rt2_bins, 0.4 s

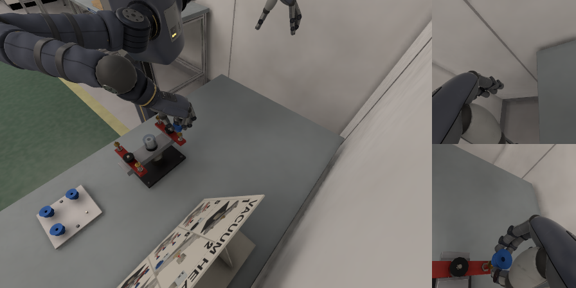R 299 -463 164, 0 0 -100, 83 55 0, 20, tips 15 27 124, 24 62 125, 6 63 126, -10 43 55, -22 42 50. L 523 -84 313, 0 0 -100, -100 0 0, 96, tips 15 12 123, 21 -106 124, 4 -106 125, -13 -107 122, -28 -104 102. Base. Camera 487 -830 587, -12 61 -78, 97 23 3

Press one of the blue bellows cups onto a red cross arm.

0 127 126 127 128 128 128 243 129 139 123 127 123 126 128 123 125 128 128 129 128 128 128 128 128 128 128 128 128 0 128 128 128 128 128 128 128 128 128 128 128 128 128 128 128 128 128 128
